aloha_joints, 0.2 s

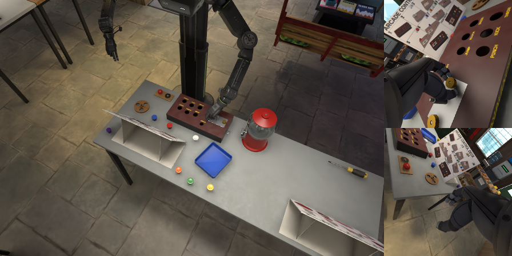R joints -13 63 -12 115 66 -45 -18, 397 -297 1013, 0 0 -100, 76 65 0, 50, tips 13 8 104, 20 71 106, 5 71 105, -8 34 56, -18 33 50. L joints 12 57 -42 67 107 -28 -64, 440 421 874, 1 0 -100, -85 53 0, 31, tips 12 -18 104, 20 -61 105, 5 -61 105, -8 -34 55, -18 -33 50. Torso joints 940. Base. Camera 1252 720 2090, -47 -25 -84, -48 88 0
[0.208, 1.000, -0.732, 1.175, 1.868, -0.494, -1.111, 0.38, 0.012, -0.018, 0.104, 0.020, -0.061, 0.105, 0.005, -0.061, 0.105, -0.008, -0.034, 0.055, -0.018, -0.033, 0.050, -0.219, 1.106, -0.203, 2.009, 1.151, -0.778, -0.305, 0.62, 0.013, 0.008, 0.104, 0.020, 0.071, 0.106, 0.005, 0.071, 0.105, -0.008, 0.034, 0.056, -0.018, 0.033, 0.050, 0.940, 0.000, 0.000, 0.000]

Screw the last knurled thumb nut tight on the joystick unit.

[0.267, 1.086, -0.960, 1.308, 1.435, -0.218, -0.317, 0.39, 0.013, -0.017, 0.104, 0.020, -0.061, 0.105, 0.005, -0.061, 0.105, -0.009, -0.034, 0.055, -0.018, -0.033, 0.050, -0.216, 1.104, -0.205, 2.008, 1.151, -0.780, -0.306, 0.62, 0.013, 0.007, 0.105, 0.020, 0.071, 0.106, 0.005, 0.070, 0.105, -0.008, 0.034, 0.056, -0.018, 0.033, 0.050, 0.940, 0.000, 0.000, 0.000]
